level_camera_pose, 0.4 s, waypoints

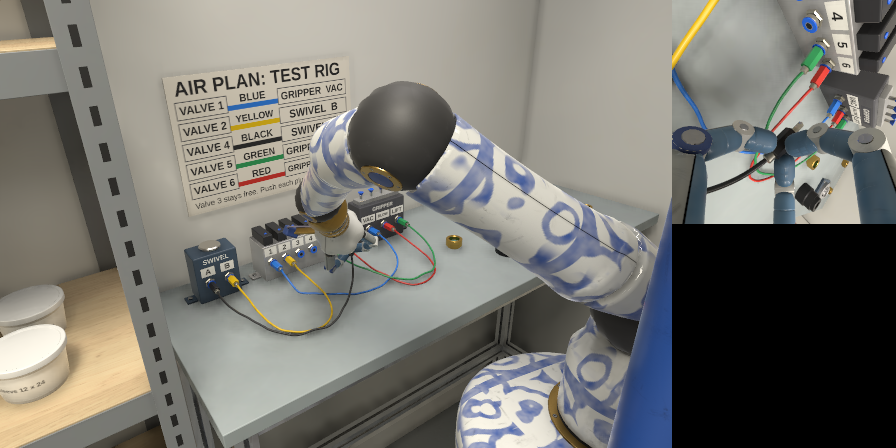R 5 449 859, 18 72 67, 56 -64 53, 10, tips 0 -15 132, 9 5 131, -12 7 132. Base. Camera 532, -2 41 91, 100 5 0
R501612465518572567556436553010t500500500i500500500m500500500 B500500500

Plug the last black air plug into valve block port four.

R490618473498568574529430565000t500507495i501500501m508490491
